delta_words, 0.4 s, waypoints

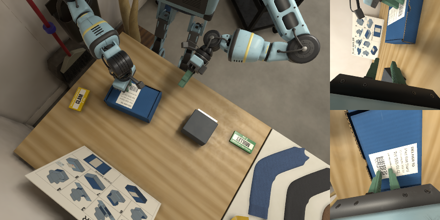R -128 878 364, 0 100 0, -39 0 -92, 20. L 107 808 350, -56 42 -71, 26 91 34, 33. Base. Camera 1766, 4 96 28, 100 -4 0

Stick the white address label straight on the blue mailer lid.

R left 5 up 9 near 12 tipnear 1 open 1 L near 1 B500500500
